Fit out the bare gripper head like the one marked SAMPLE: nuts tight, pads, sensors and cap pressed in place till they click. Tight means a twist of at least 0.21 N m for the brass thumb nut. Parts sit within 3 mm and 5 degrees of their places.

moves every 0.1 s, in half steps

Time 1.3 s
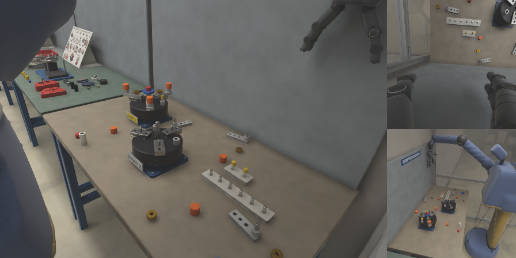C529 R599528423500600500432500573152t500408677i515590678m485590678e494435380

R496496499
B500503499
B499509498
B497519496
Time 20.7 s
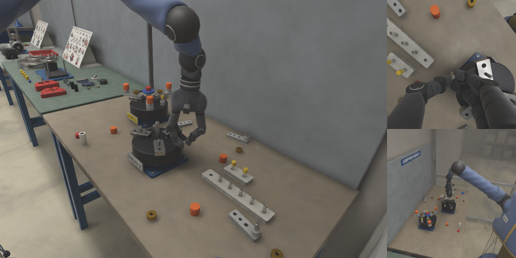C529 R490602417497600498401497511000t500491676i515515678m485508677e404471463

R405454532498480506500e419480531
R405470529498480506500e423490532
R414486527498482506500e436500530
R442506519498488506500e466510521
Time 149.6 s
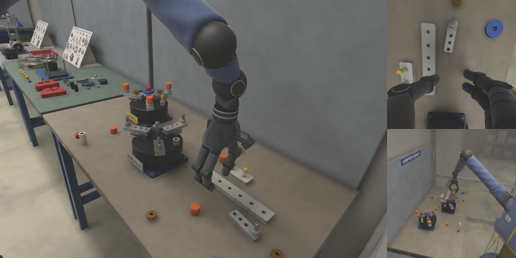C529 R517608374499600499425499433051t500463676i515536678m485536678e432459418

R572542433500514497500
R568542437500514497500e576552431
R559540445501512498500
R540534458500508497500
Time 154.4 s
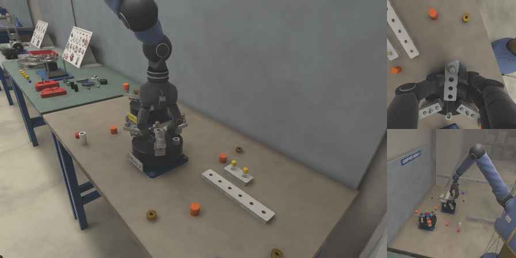C529 R472597411500600499402500478025t500475676i515522678m485522678e386438435

hold
hold
hold
R497504500497502500500
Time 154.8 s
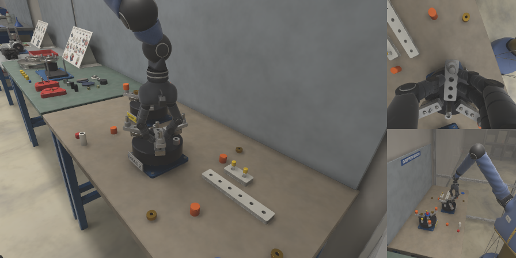C529 R471597411500600499402500478025t500475676i515522678m485522678e386438435

R497512500
R497518500
R497516497
R497516497
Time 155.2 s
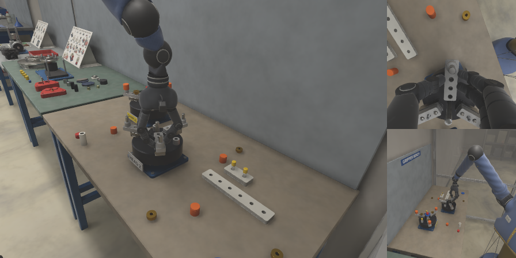C529 R471601411500600498402500479025t500475676i515522678m485522678e388440437

R497514497
R497514500e520514504
R497514500e519512503
Re516510503
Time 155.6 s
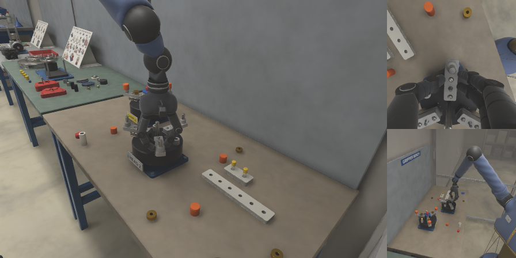C529 R471605411500600498402500479025t500475676i515522678m485522678e391442438

hold
R497496497
hold
hold
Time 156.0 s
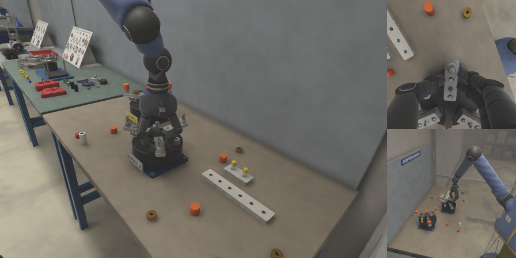C529 R471605411500600498402500479025t500475676i515522678m485522678e391443438

hold
Rt500510497i500492497m500492498
Rt500503499i500497499m500497499
R497494500t500499500i500501500m500501500
Rt500498500i500502500m500502500
R498494499t500497500i500503500m500503500
R497488497t500496500i500504500m500504500
